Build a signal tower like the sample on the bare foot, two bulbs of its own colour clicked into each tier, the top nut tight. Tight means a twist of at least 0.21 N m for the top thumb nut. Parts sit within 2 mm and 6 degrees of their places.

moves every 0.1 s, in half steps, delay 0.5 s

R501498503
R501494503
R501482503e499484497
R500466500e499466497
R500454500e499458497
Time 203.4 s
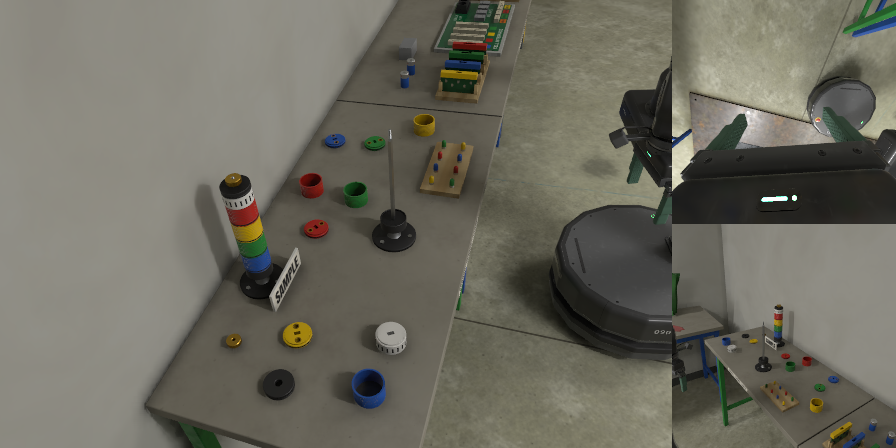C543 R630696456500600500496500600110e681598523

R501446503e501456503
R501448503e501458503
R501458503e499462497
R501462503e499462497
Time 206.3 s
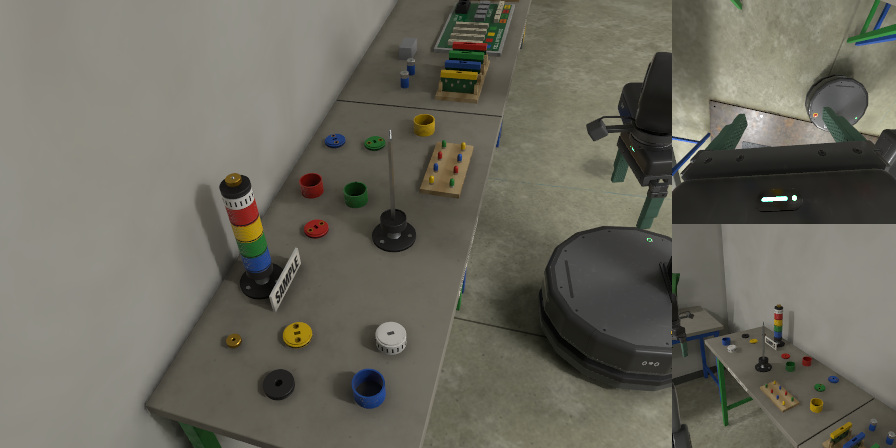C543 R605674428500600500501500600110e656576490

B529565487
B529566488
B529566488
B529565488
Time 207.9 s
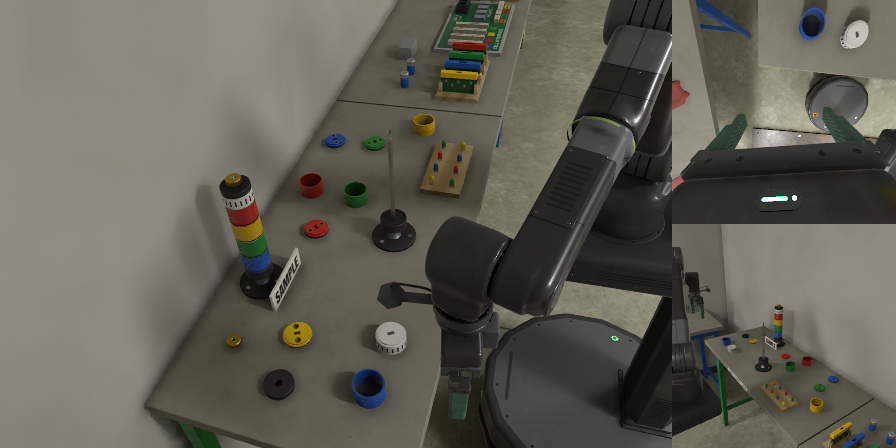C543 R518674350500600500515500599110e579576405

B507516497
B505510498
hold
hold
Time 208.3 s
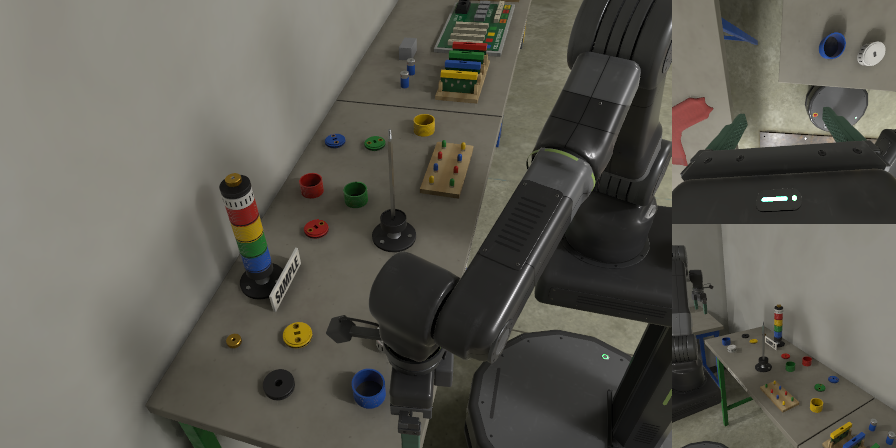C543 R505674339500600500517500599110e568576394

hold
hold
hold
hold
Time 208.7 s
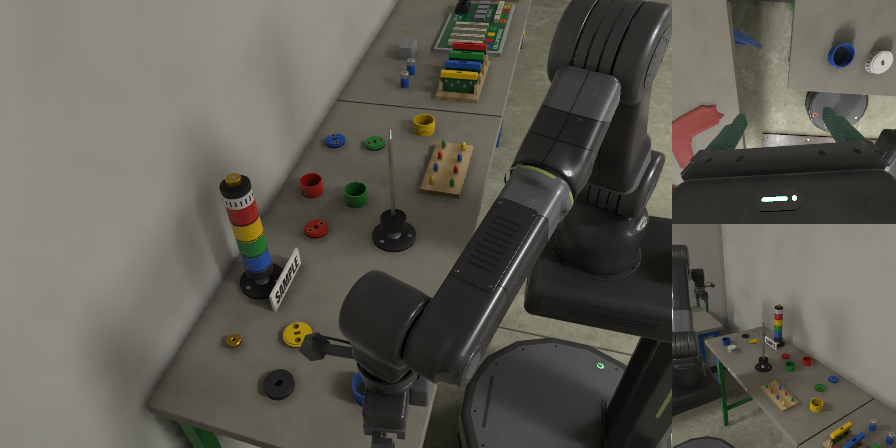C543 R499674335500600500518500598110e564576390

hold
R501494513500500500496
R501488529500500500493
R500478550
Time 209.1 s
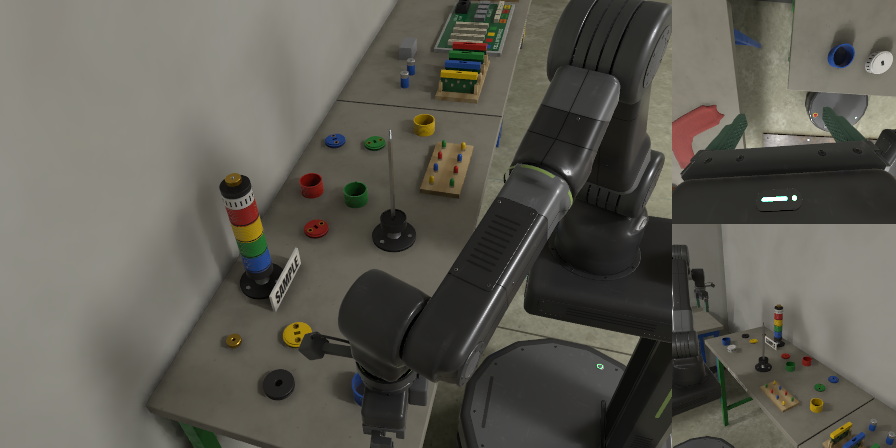C543 R499674335500600500518500598110e564576390

R501470568500500500489
R504464582
R503460589500500500497
R502462595
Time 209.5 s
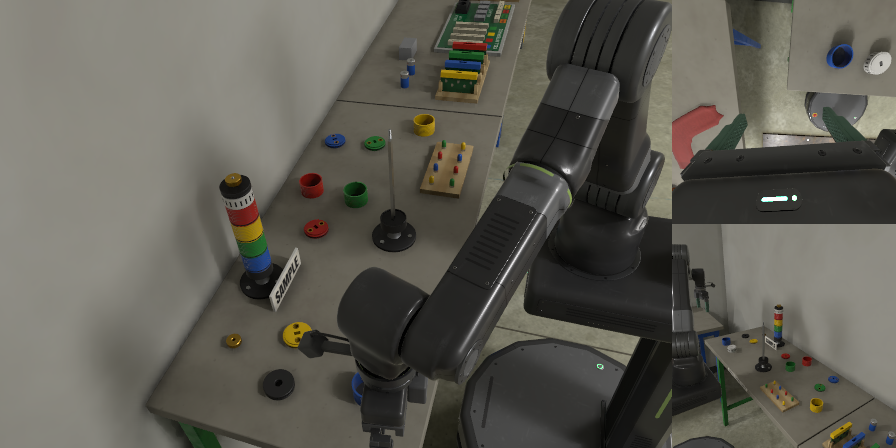C543 R499673338500600500518500598110e564575392

R503466599500502500496
R503470597
R505470594502500501497
R507472595502500501500
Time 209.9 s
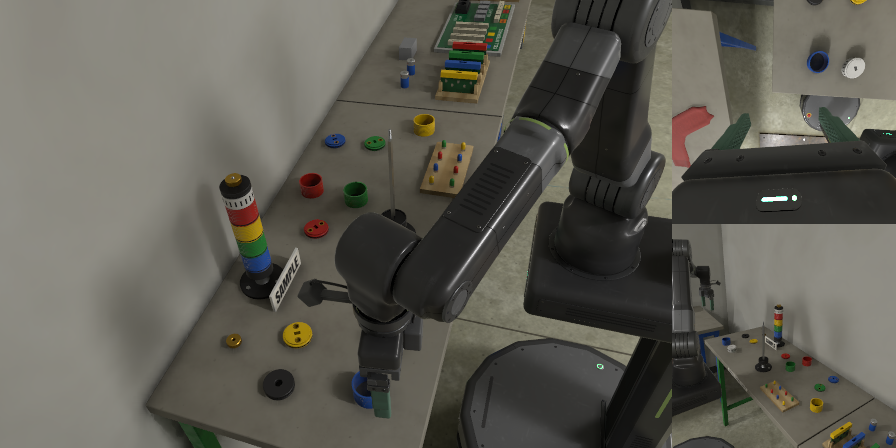C543 R499665355500600500518500598096e569568404

R508474597502502501496
R508478597
R508480597501502498496
R510484598
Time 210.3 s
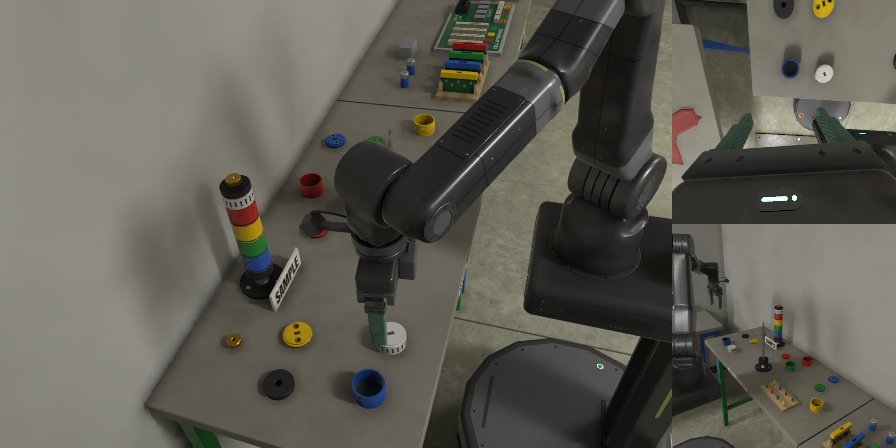C543 R500658376500600499518501598089e575562416

R511486601500502500497
R512488603502502501500
R514490604502504501496
R516494603502506501500
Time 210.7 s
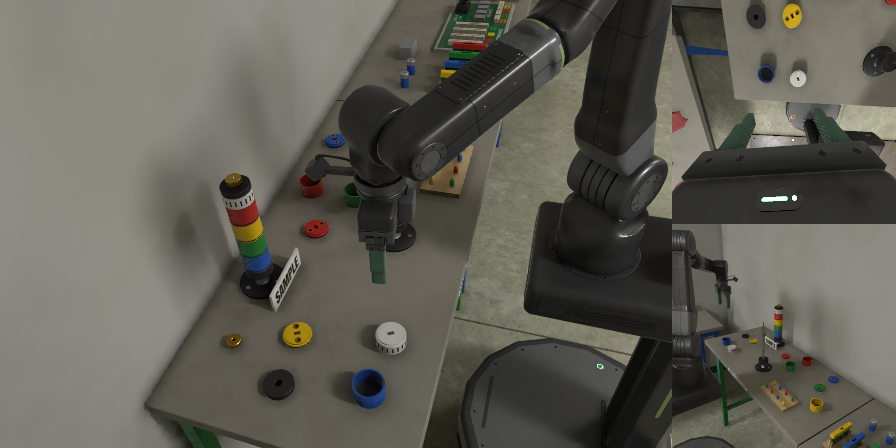C543 R501653397500600500520500598081e582558427

R515494600502506501497
R516492599503506499500
R516494599501508498496
R519496598500508500500
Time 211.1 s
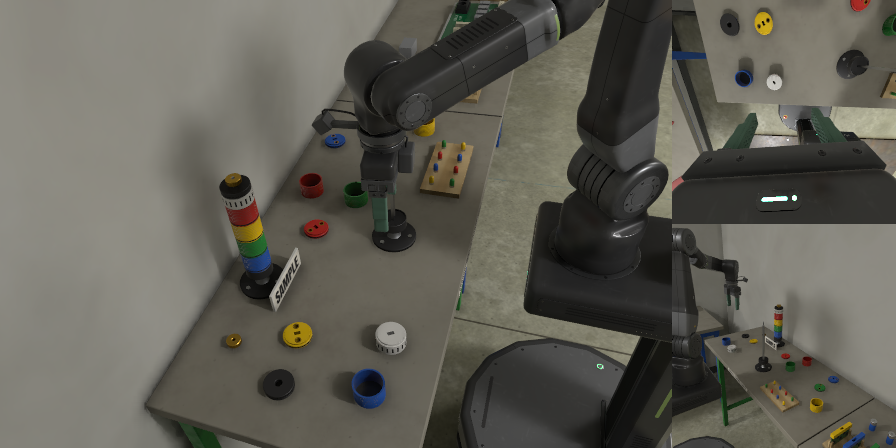C543 R504651420500600499521501598074e588556434

R521498596502508501497
R521496592502508501500
R517496581503508499496
R512498558
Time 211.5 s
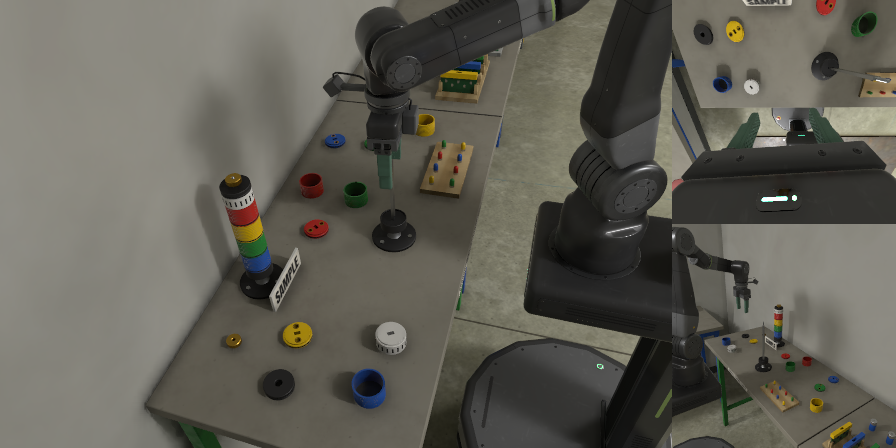C543 R507650442500600499527501596067e593556438

R506500535502502501500
R504500517
hold
hold
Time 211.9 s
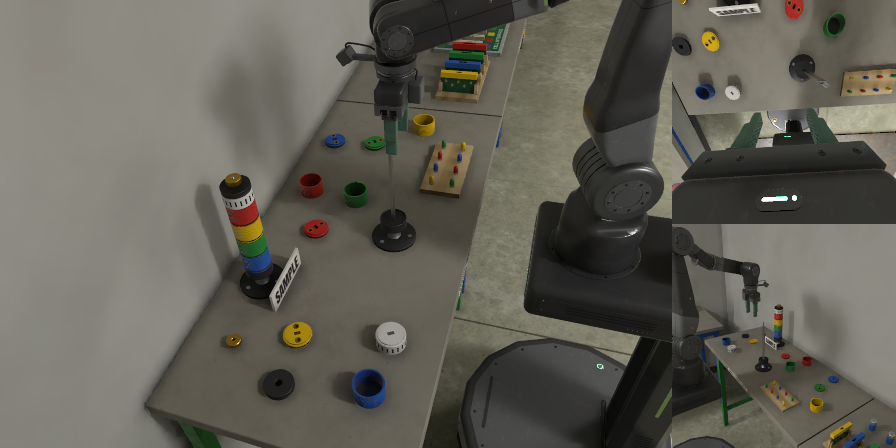C543 R512649462500600499532501595060e595556440

hold
R506500511500502500503
R512504527500506500495
R519510546500508500500
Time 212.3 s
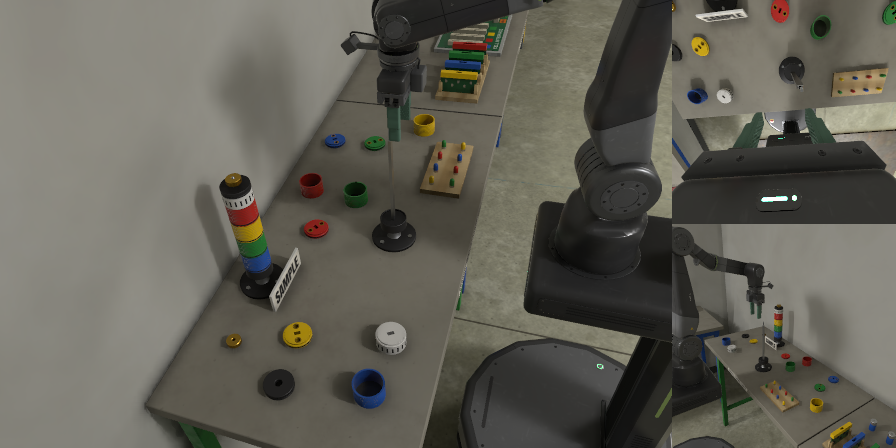C543 R513649467500600500533500594060e595556441

R526516561500510500489
R531524574500512500500
R533528584501514498487
R531534583501516498500
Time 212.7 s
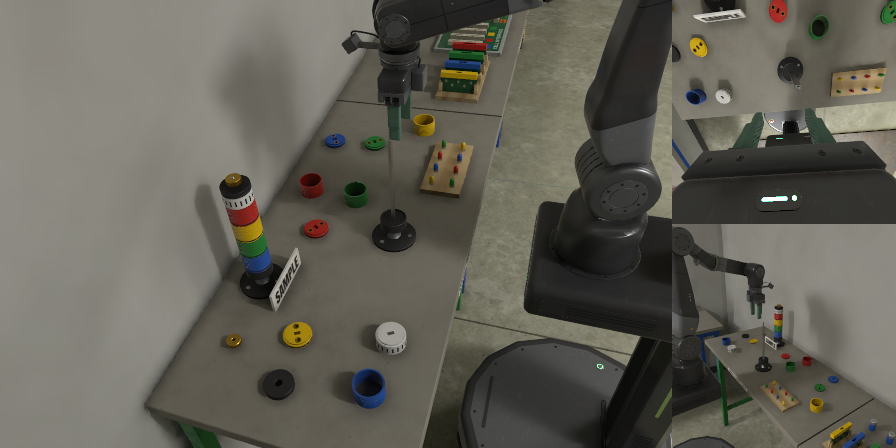C543 R514650469500600500535500594063e595556441

R530538581502516501497
R531542579502516501500
R533546580503516499500
R533552575501516498500
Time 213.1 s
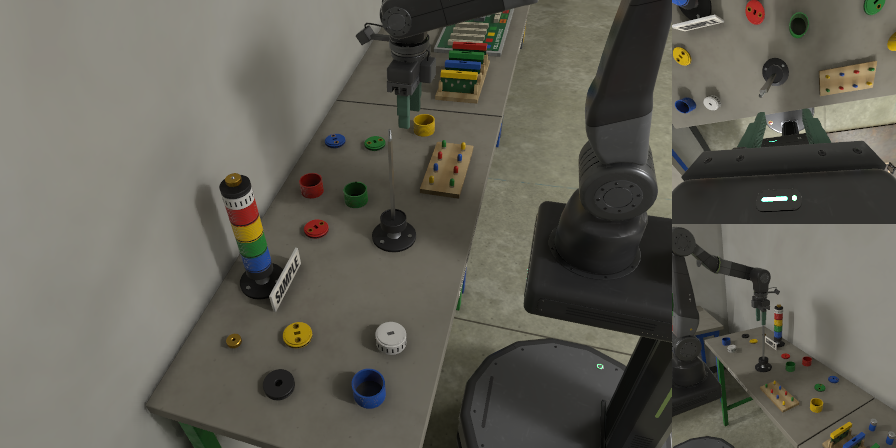C543 R520655485500600499543500590050e592556443

R531556570500516500495
R528560567502516501500
R527564564503514499500
R523572558503514499500
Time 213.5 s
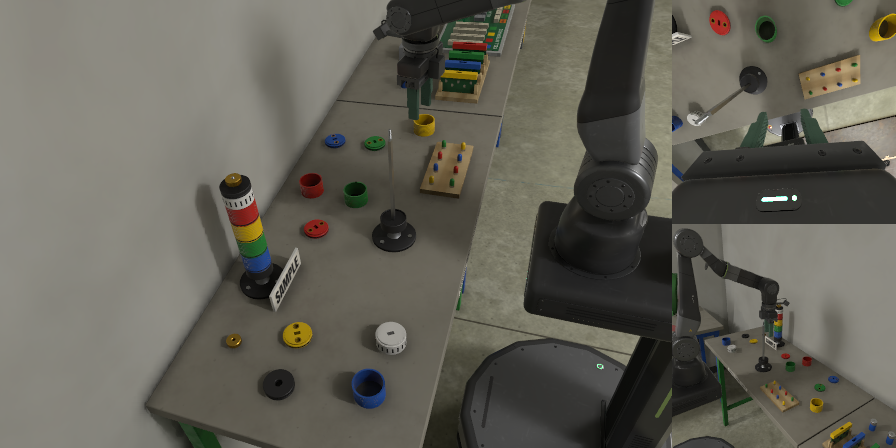C543 R527664503500600500554500584047e586557450

R520578550502514501495
R517586540502512501500
R516590529500510500500
R510584517500508500500
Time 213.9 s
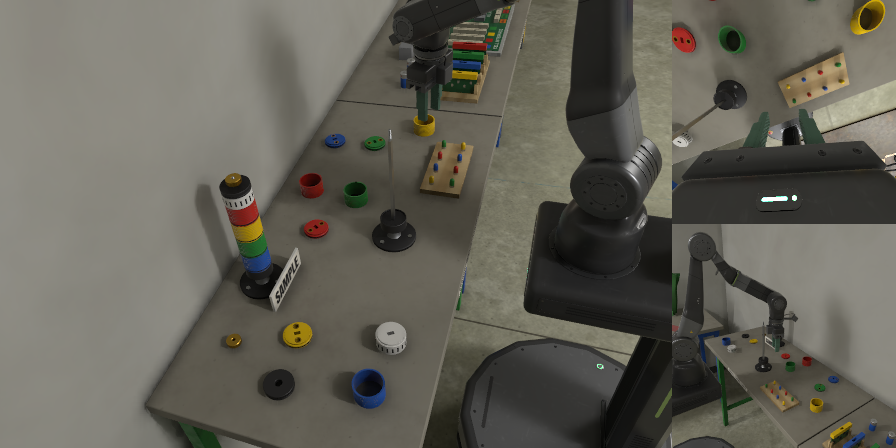C543 R533677518500600499564500577042e577561461

R505574509502506501495
R504554502
R503532499
R503512499
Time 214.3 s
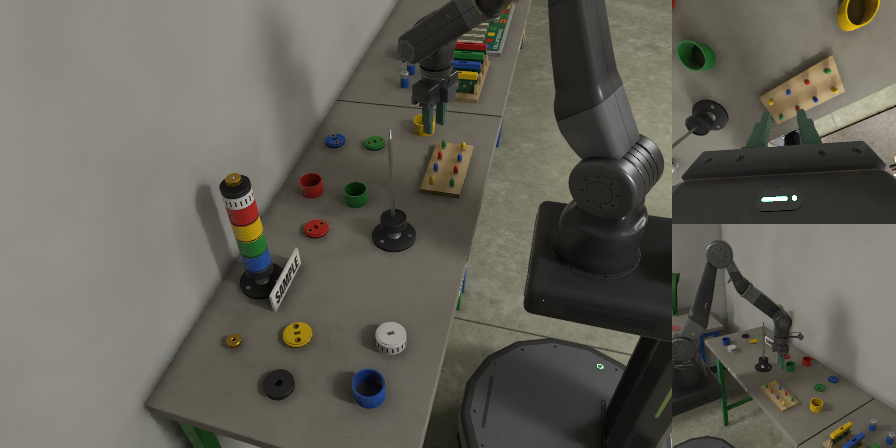C543 R537697528500600499571501571037e567568475

hold
hold
hold
hold
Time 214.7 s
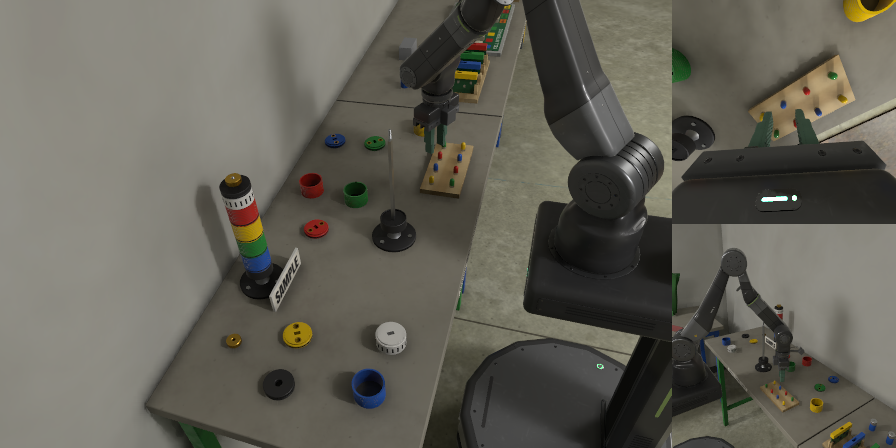C543 R538709529500600500573500569032e561574483

R502498496
hold
R502498496
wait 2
R502504496501500498503
R503512493501500498495
R502526490
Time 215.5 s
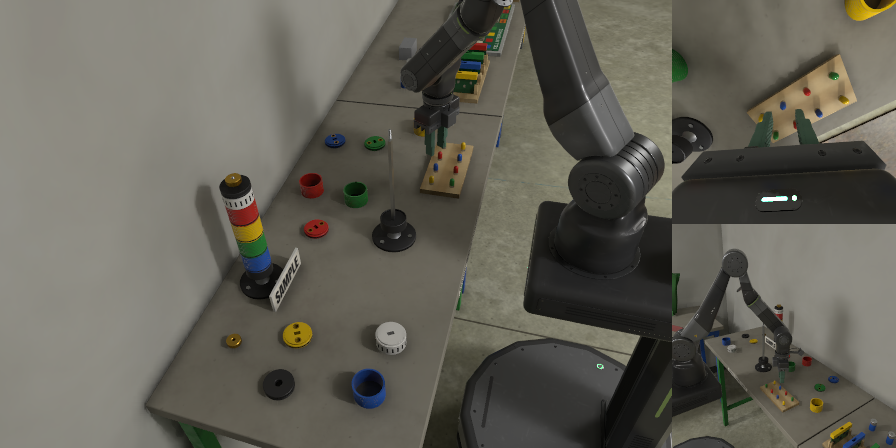C543 R538709529500600500572500569032e561574483

R501538492500500500493
R500540496
R501538498500500500497
R501528498
R501516498
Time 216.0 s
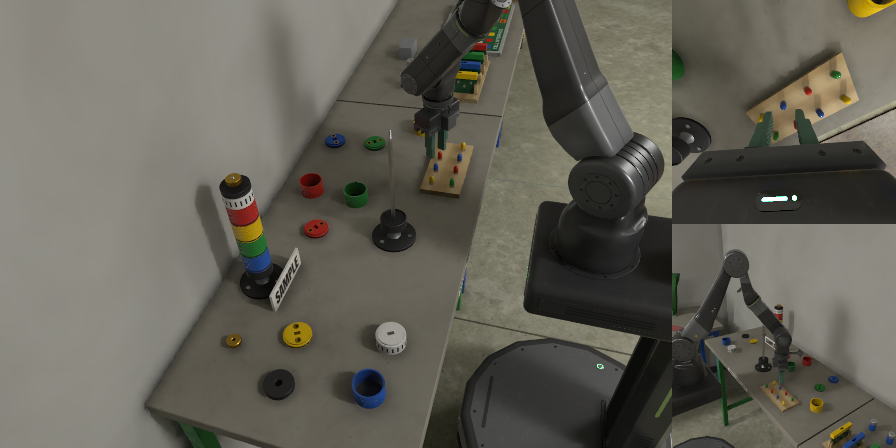C543 R539713528501600500572500569032e559575484

R503506497
hold
R501498498
hold
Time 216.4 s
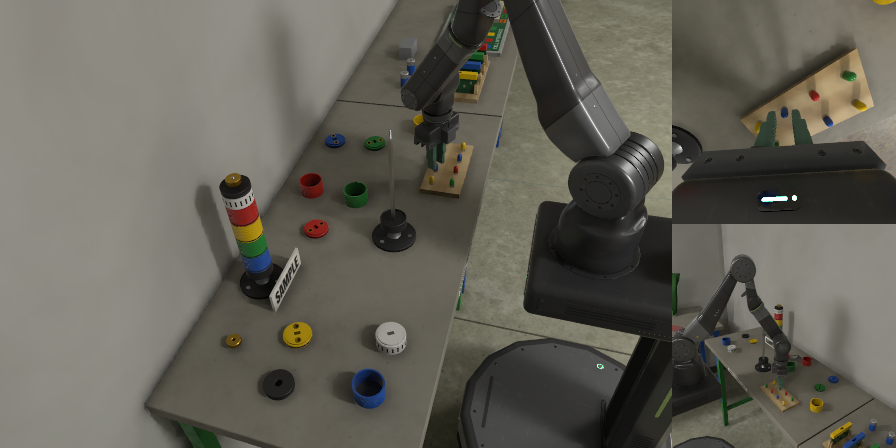C543 R538721528501600500573500569022e555580488

R501498498502500501503
R503500499503500503500
R503500499506500507500
R503500499512500512500
R503500499517500516493
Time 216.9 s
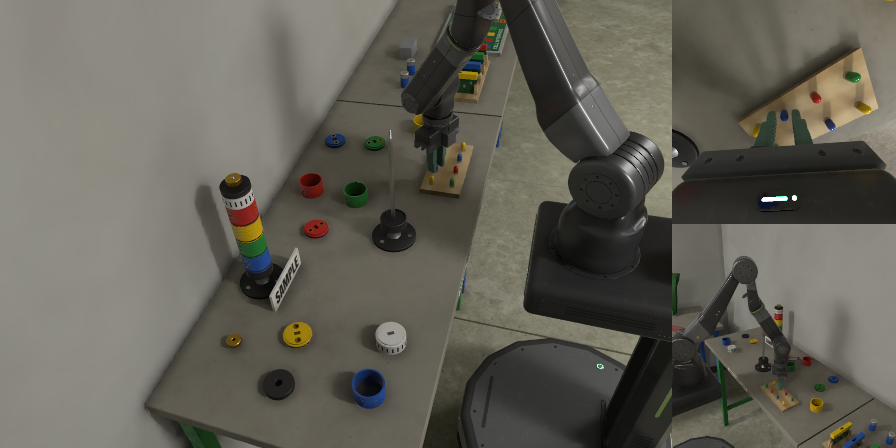C543 R538722528501600500573500569022e554581489

R501500498513500515500
R501500498509500508500
R501500498505500504500
R501498498
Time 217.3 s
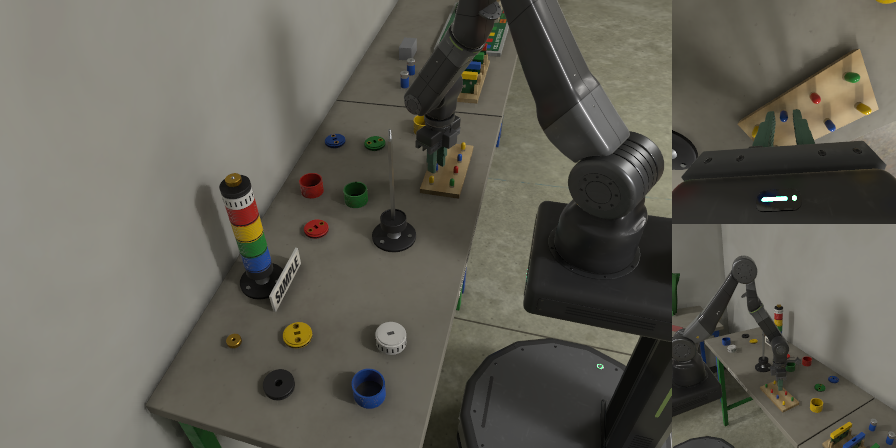C543 R539722528495600505573500569025e555580488

hold
R501498498500500500482
hold
hold
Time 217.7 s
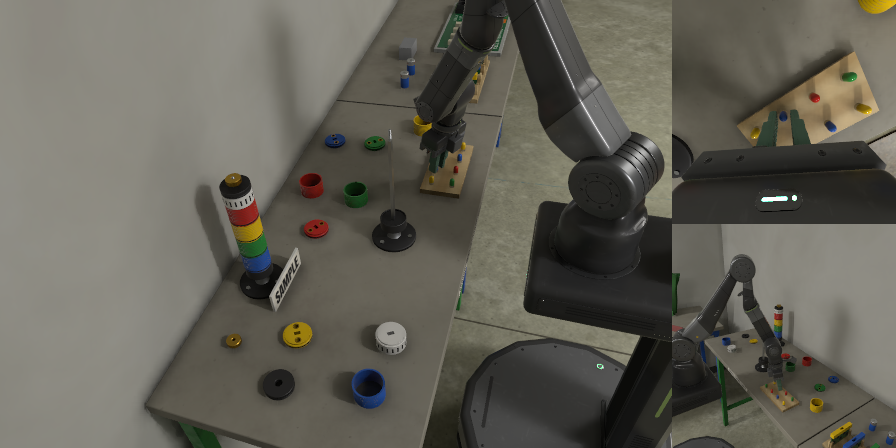C543 R539723528488599512573500569018e556579487

hold
hold
hold
R501494498
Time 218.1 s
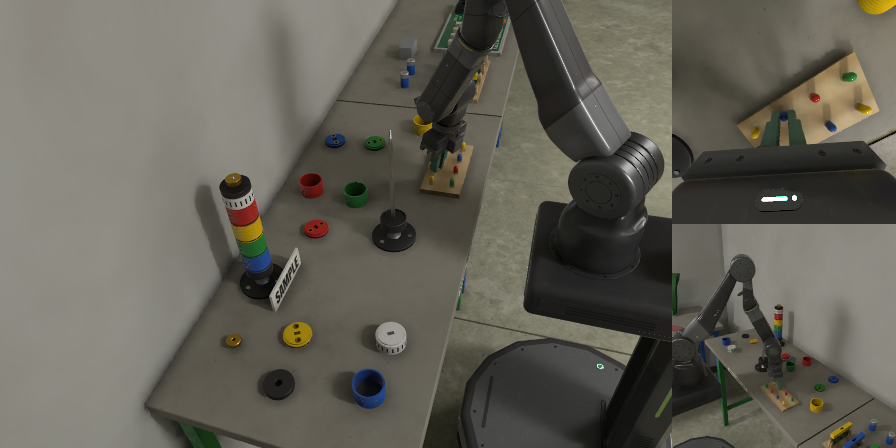C543 R539723528488599512572500569011e556579487

R501486498
R501480498
R501478498
R500480500
R500480500
R495476502
R483472508
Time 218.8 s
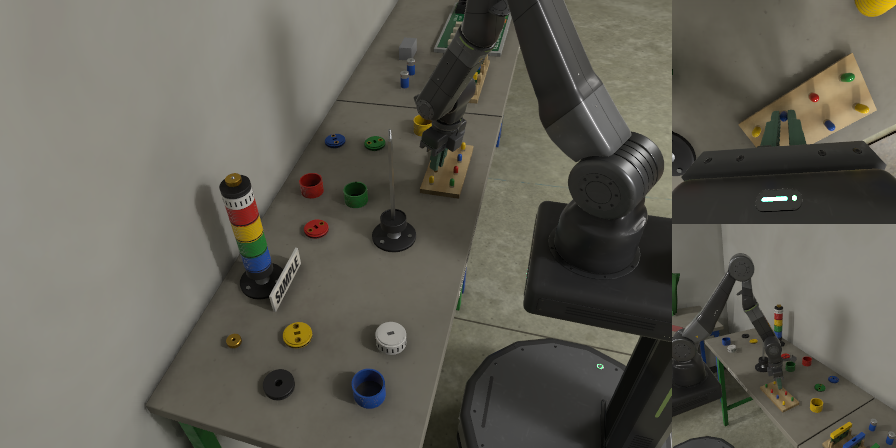C543 R539720528488599512572500569011e557577486

R465466520
R448464530
R433476539500496500500
R425492546502490501500
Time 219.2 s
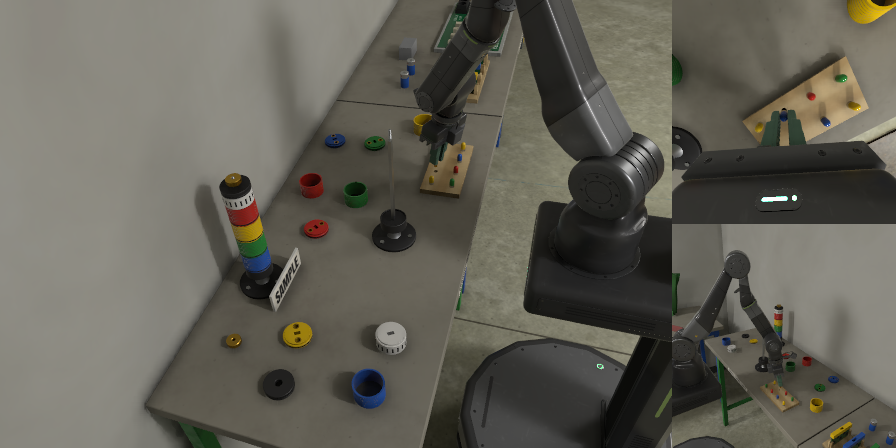C543 R538716528488598512572500569011e560575483

R425500548502486501500
R426500549500482500500
R426498549500480500500
R426496551501480503500
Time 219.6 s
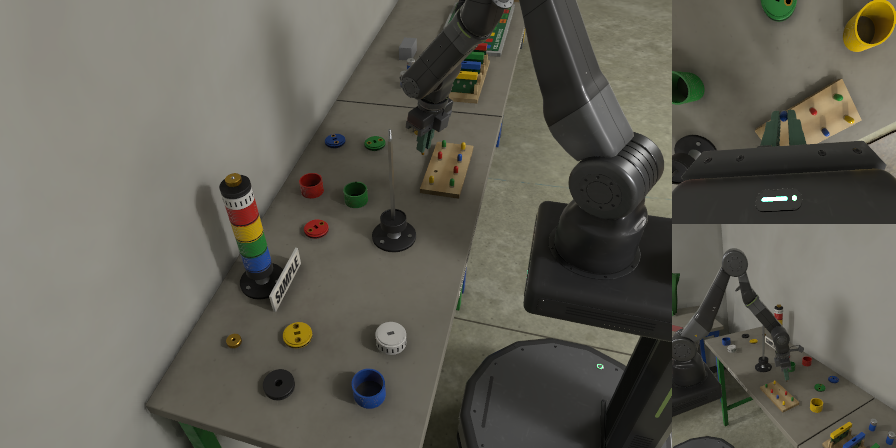C543 R527709535488599512572500570011e559575482

R428496551501480503500
R430498550500480500500
R429498548500482500500
R427498547502482501500
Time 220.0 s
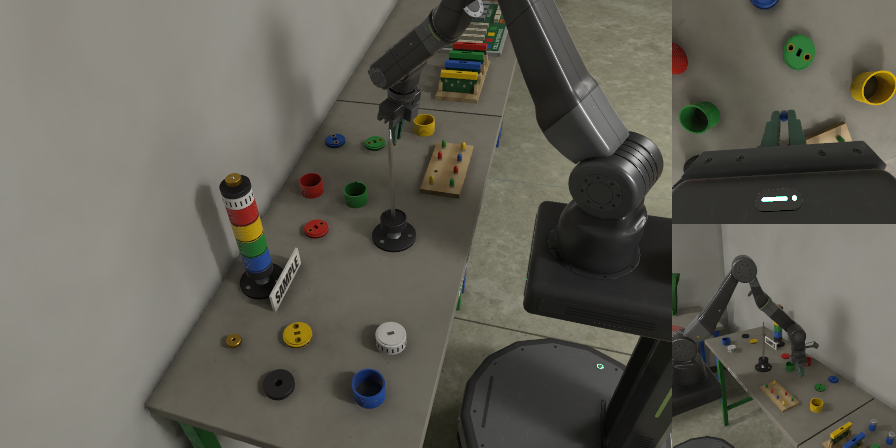C543 R510709546487599511562500579011e551582488

R426508544502484501500
R430518540501486503500
R449520528501490503500
R467514516502494501500
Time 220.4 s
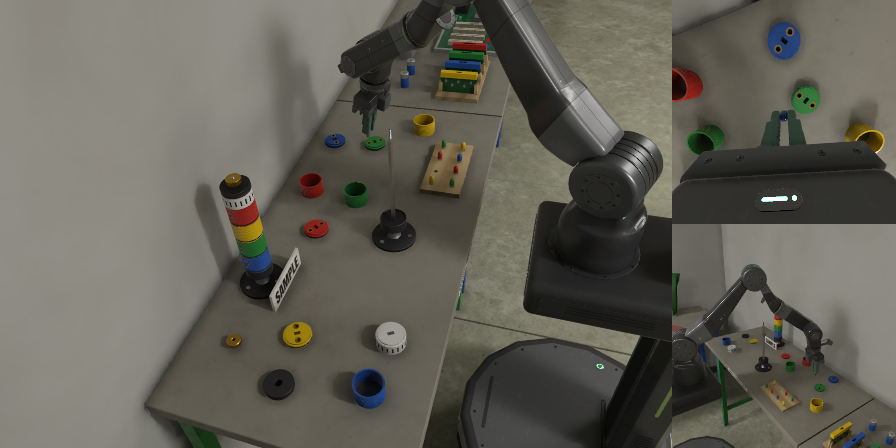C543 R494709558485599508550500587011e543592494

R485506504
hold
hold
hold
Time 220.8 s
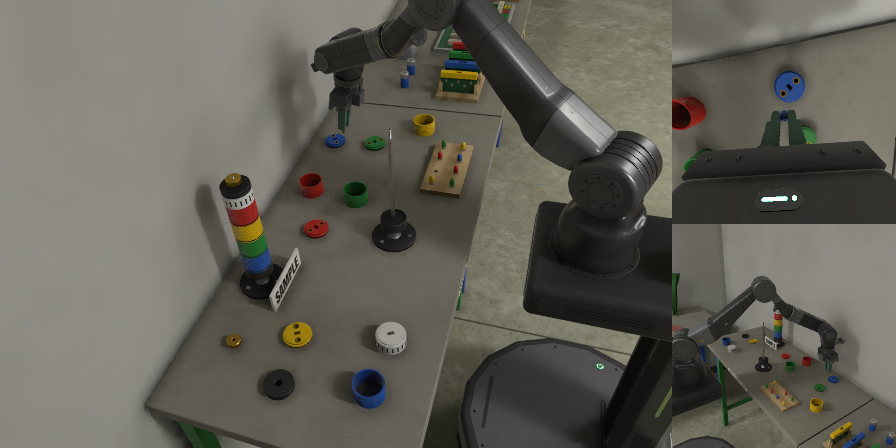C543 R479713567484598507540500592011e535604500

hold
hold
hold
hold
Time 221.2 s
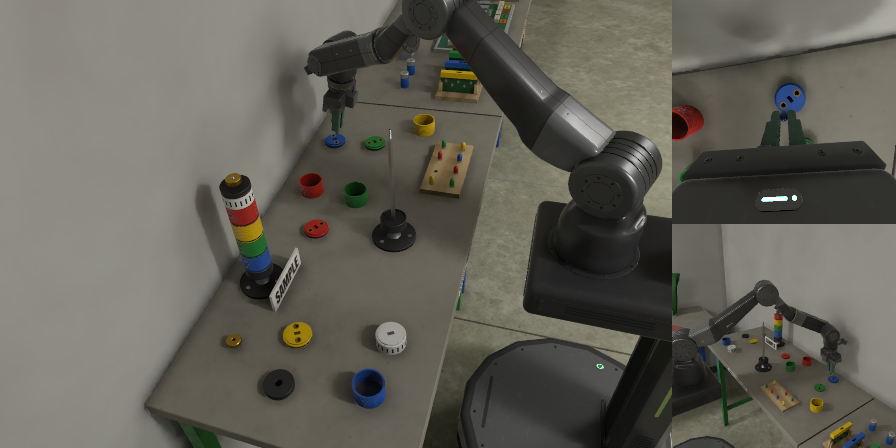C543 R477714568484598507539499592011e534607500

hold
R498500499
R496504498
R496512500498500499500
R496516500
R497518501
R499516497
R500512496
R502508496
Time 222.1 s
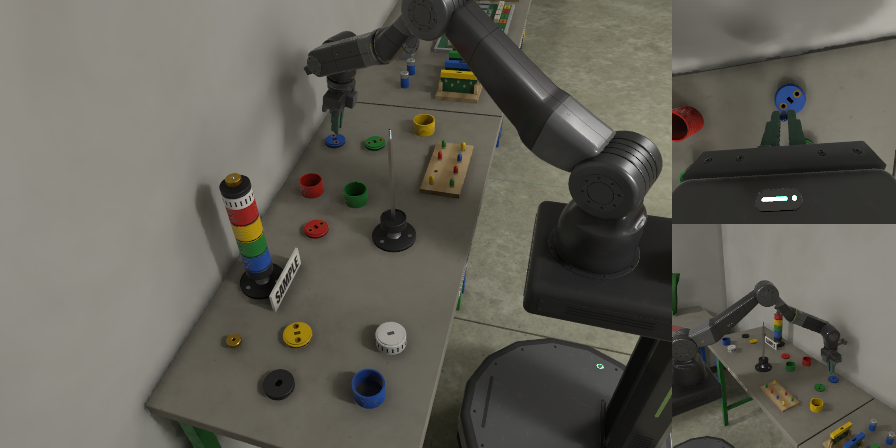C543 R476715568484599507539500592011e533608501

hold
hold
R501498498
hold
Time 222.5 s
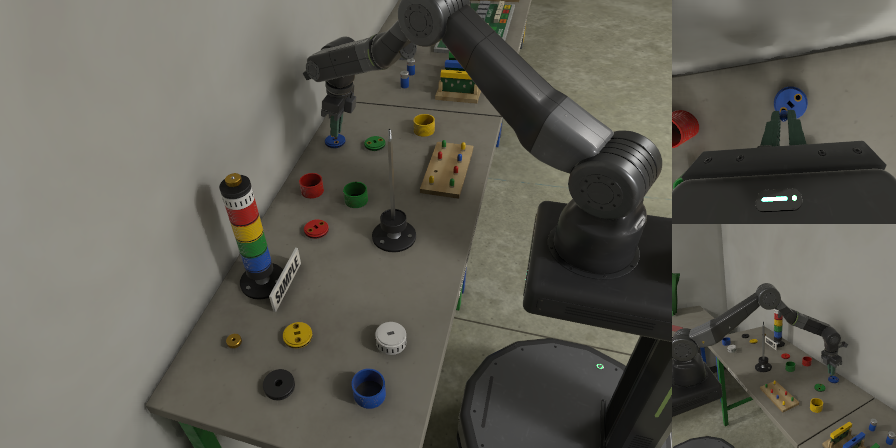C543 R475719568484599506539500592011e532611502

hold
hold
hold
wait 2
R502498496
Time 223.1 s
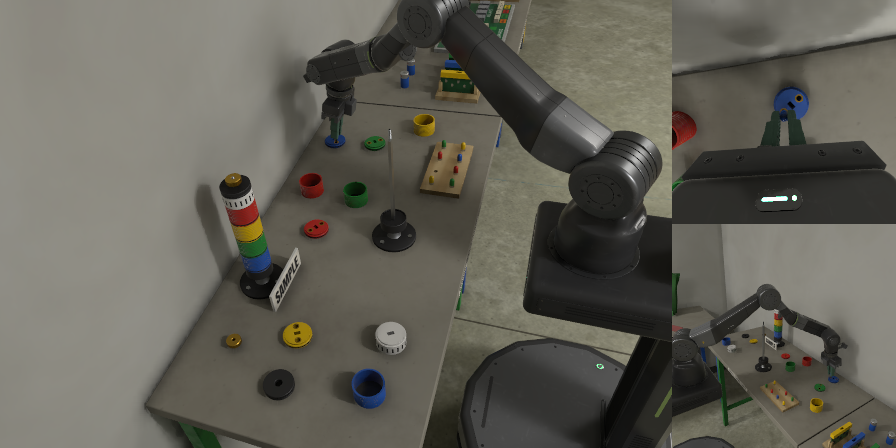C543 R476720568484599506539500592011e532611502

R502500496
hold
R501502498
R501502498
R502502496
R502502496
R501502498
hold
R501500498
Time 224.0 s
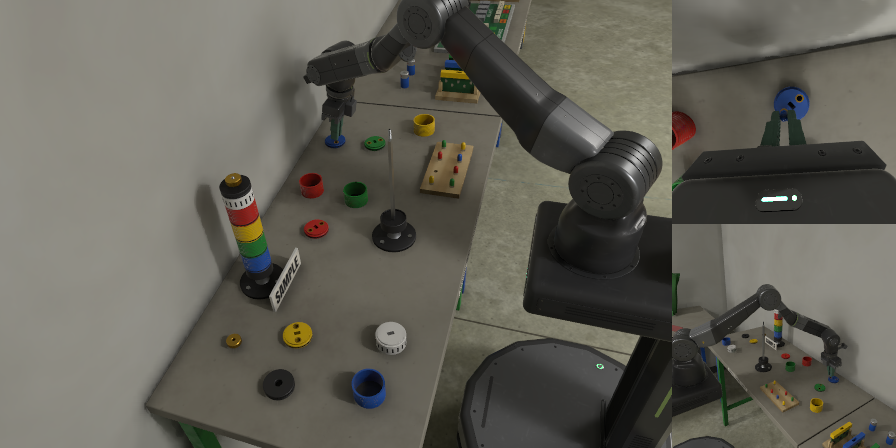C543 R476721568484599506539500592011e532612502

hold
hold
hold
hold
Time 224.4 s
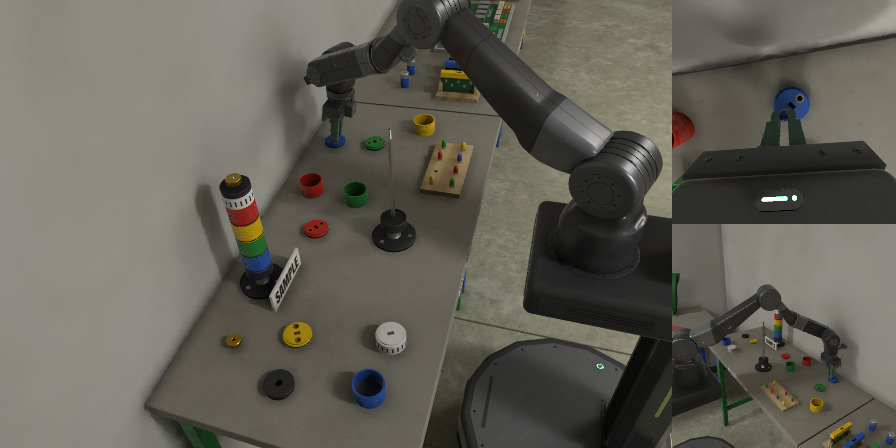C543 R476721568484599506539500592011e532612502

hold
hold
hold
hold
R501502498
hold
R501504498
R501504498
R501504498
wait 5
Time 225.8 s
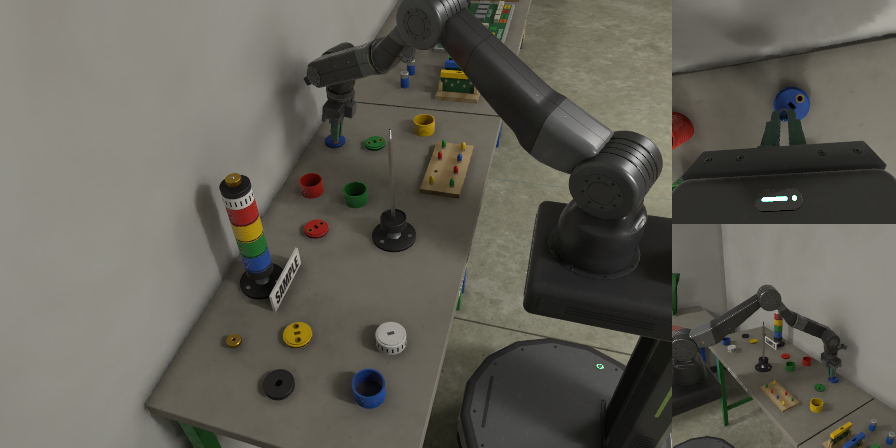C543 R476722568484599506539500592011e531612502

hold
hold
R501504498
R501506498
R501508498
hold
R503506499
R503506499
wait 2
R501504498500500500500
hold
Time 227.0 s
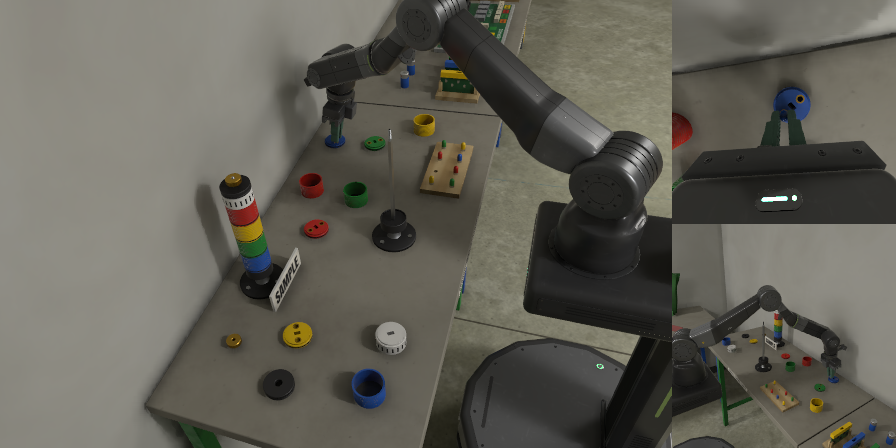C543 R476722568484599506539500592011e531613502

hold
hold
hold
R503506499
R501508498
hold
R501510498
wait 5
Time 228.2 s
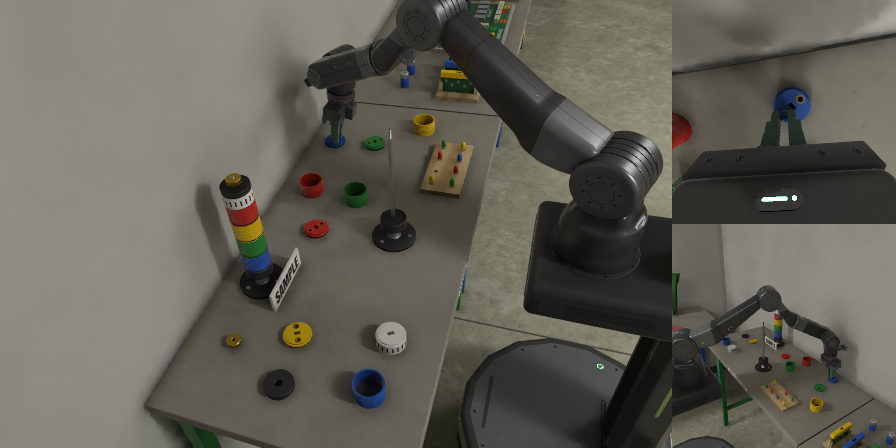C543 R476723568484598506539500592011e531613503

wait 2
R503506497
R503502497
R502498496
R502494496
R502492496
R503490499
hold
R501496498
hold
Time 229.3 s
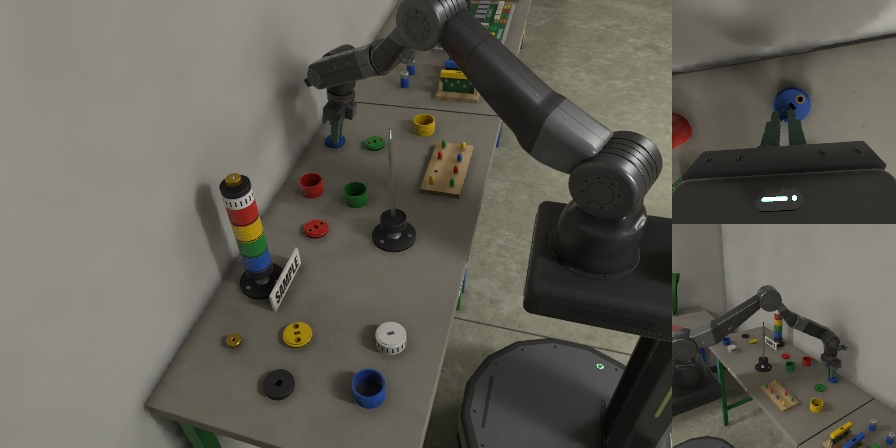C543 R476723568484599506539500592011e531613502

hold
hold
R501500498
R501502498
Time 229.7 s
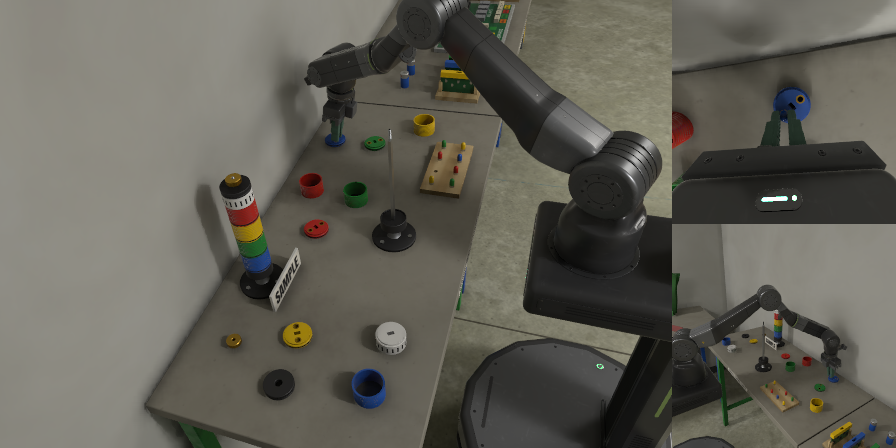C543 R476722568484599506539500592011e532612502

R501502498
R501500498500500500514
hold
hold
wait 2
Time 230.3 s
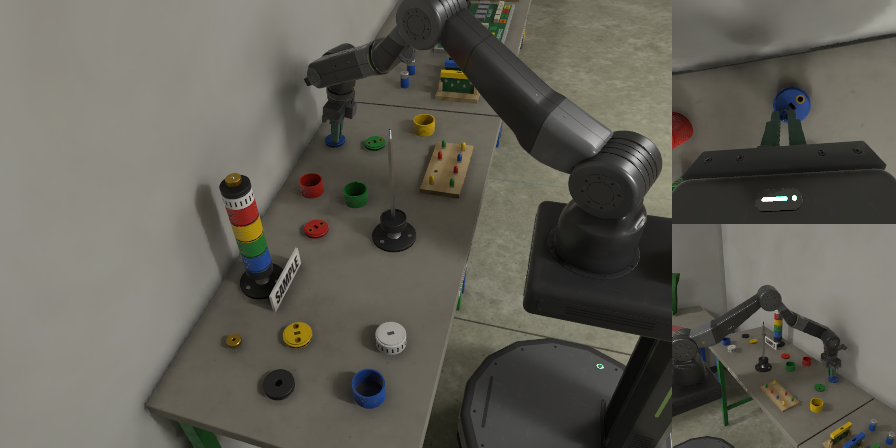C543 R476722568484599506539500592011e531613502

hold
hold
hold
R501486498
